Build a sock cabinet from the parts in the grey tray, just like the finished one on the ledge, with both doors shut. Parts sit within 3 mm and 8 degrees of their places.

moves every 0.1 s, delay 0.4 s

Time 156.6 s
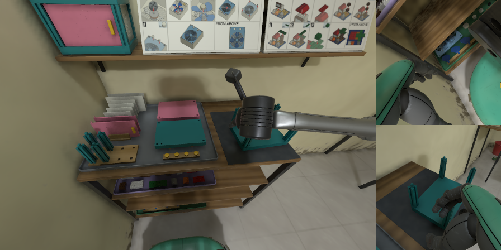C544 R537571327481587546589496545036t515521624i523572625m506572625r490540566l478539560e606535276 L434700221493600503500503400096t515512623i521394624m504394625r487393622l472396602e437577160 E494536

R473496502492484495500
R471496502493484495500
R469498501494484493500e478491517
R466498501495484492500e474484518
R463499500497484491500e469480519
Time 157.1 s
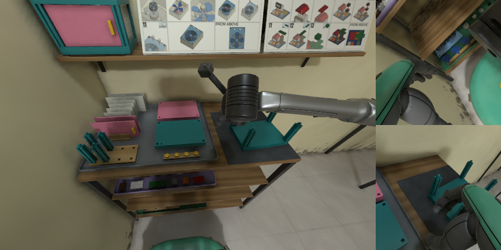C544 R524569327479594526573497569036t515521624i523572625m506572625r490540566l478539560e599532284 L434700220493600503500503400096t515512623i521394624m504394625r487393622l472396602e437577160 E494536

R461500499498484490500e466478518
R460502499499484490500e463482516
R460501500500485490500
R464502499500486491500
R469501499499488492500
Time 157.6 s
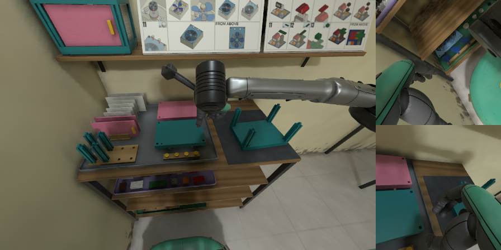C545 R506568327489599513550495587036t515521624i523572625m506572625r490540566l478539560e584524293 L434699220493600503500503400096t515512623i521394624m504394625r487393622l472396602e437576159 E494536

R478500500500491495500
R486500500500494497500
R494500500
hold
hold
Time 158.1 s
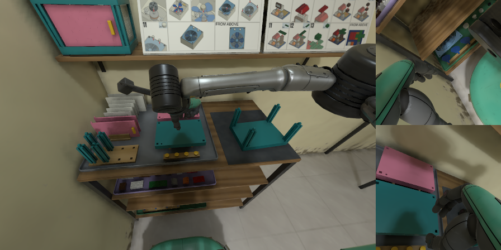C544 R490570327501599511528490596036t515521624i523572625m506572625r490540566l478539560e568520299 L434700220493600503500503400096t515512623i521394624m504394625r487393622l472396602e437577160 E494536

B501500501
B505499509
B512498525
B521497542
B528497556
B533497565
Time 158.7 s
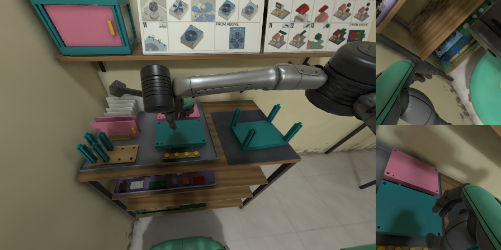C544 R488570327502599511525489596036t515521624i523572625m506572625r490540566l478539560e566520300 L434700221493600503500503400096t515512623i521394624m504394625r487393622l472396602e437577160 E494536

B534497569
B533496566
B529497559
B523497546
B515498530
